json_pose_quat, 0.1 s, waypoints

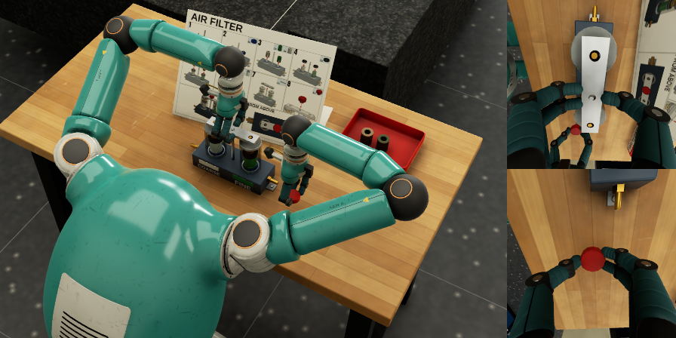R 352 -192 910, 0 0 -100, 100 0 0, 26, tips 0 -22 145, 12 22 146, -12 22 146. L 395 8 990, 0 -1 -100, 100 0 0, 22, tips 0 21 129, 12 -18 130, -12 -18 130. Base. Camera -653 -660 2337, 55 32 -77, 50 -86 0
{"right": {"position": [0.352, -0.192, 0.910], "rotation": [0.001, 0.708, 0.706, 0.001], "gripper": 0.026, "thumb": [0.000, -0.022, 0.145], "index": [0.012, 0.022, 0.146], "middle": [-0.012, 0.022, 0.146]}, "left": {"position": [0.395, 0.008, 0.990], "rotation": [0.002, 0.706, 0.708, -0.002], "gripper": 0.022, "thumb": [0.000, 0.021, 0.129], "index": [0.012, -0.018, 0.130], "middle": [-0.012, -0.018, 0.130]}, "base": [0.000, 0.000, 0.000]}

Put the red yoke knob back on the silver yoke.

{"right": {"rotation": [0.002, 0.709, 0.706, 0.001], "gripper": 0.012, "thumb": [0.000, 0.001, 0.136], "index": [0.012, 0.004, 0.140], "middle": [-0.012, 0.004, 0.140]}, "left": {"position": [0.396, 0.009, 0.983], "rotation": [0.003, 0.710, 0.704, -0.004], "gripper": 0.007, "thumb": [0.000, 0.004, 0.121], "index": [0.012, -0.003, 0.123], "middle": [-0.012, -0.005, 0.123]}, "base": [0.000, -0.001, 0.001]}
